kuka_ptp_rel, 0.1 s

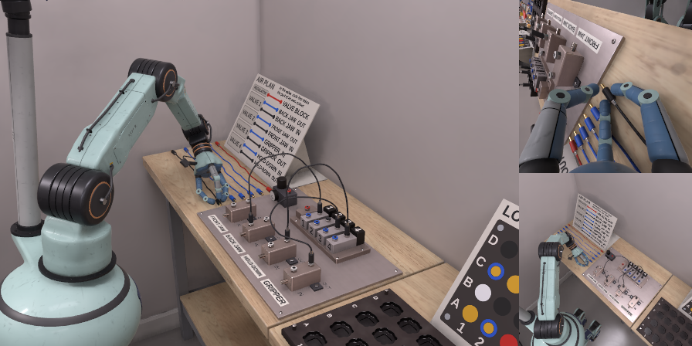R joints -36 52 79 -35 88 -24, 412 163 10, -17 -76 -63, 13 62 -78, 21, tips 0 -19 146, 16 8 146, -16 8 146. Torso joints 255. Camera -279 -1015 755, 53 73 -44, 81 -59 -2

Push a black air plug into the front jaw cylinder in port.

GRIP(12.2)
SET_index({index_x -4.2, index_y -2.4, index_z -0.4})
SET_middle({middle_x 4.8, middle_y -3.0, middle_z -0.5})
